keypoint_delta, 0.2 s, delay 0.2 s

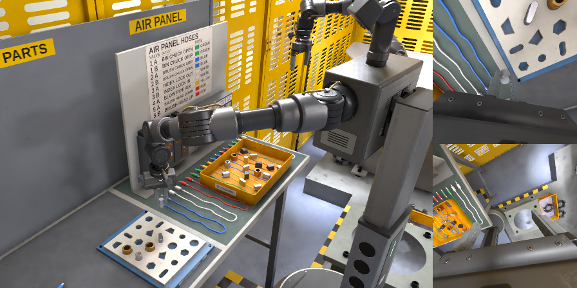R 427 569 1791, 0 100 0, 70 0 71, 110. L -183 845 1048, 0 100 0, -96 1 -27, 19. Base. Camera 936, 1 50 87, 100 -2 0

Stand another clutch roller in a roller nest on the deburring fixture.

R500500500 L431521437515501504479501494 B500500500
